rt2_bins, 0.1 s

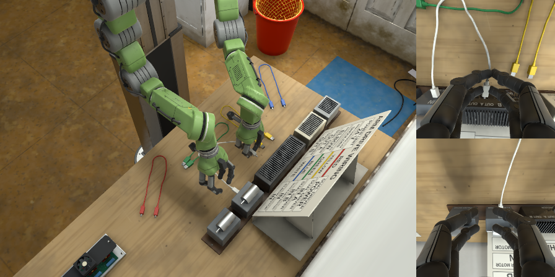R 448 -246 124, 29 -4 -96, 1 100 -4, 24, tips 18 -20 146, 18 20 147, -18 20 147, -18 -20 146. L 425 -69 81, 2 -3 -100, 1 100 -3, 0, tips 19 15 145, 18 4 143, -18 -10 145, -18 12 146. Base. Camera 790 -643 1240, -36 38 -85, 75 66 -3

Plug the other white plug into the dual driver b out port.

0 128 124 130 128 125 128 207 128 128 128 128 128 128 128 128 128 128 128 128 131 120 122 129 132 128 255 128 128 128 128 128 128 128 128 128 128 128 128 128 128 128
